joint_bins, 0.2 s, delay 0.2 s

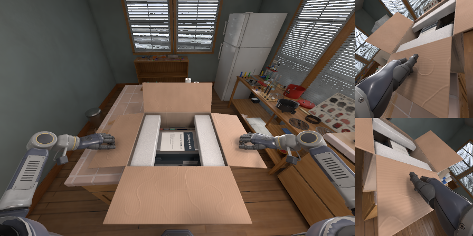R joints 85 65 -83 80 106 -67 -64, 472 -375 1130, 11 14 -98, 64 75 18, 0, tips 64 96 79, 23 81 105, 5 84 111, -13 78 105, -32 69 91. L joints 81 53 -66 81 90 -80 -62, 469 377 1130, 11 -13 -98, -65 74 -17, 0, tips 64 -96 80, 23 -81 105, 5 -84 111, -13 -78 106, -30 -69 91. Torso joints 803. Base. Head 0 41. Camera 117 -1 1672, 75 0 -66, 0 -100 0

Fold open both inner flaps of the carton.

136 135 136 147 139 126 140 0 128 128 128 128 128 128 128 128 128 128 128 128 128 128 128 132 133 137 148 136 122 147 0 128 128 128 128 128 128 128 128 128 128 128 128 127 128 128 127 128 128 128 128 128
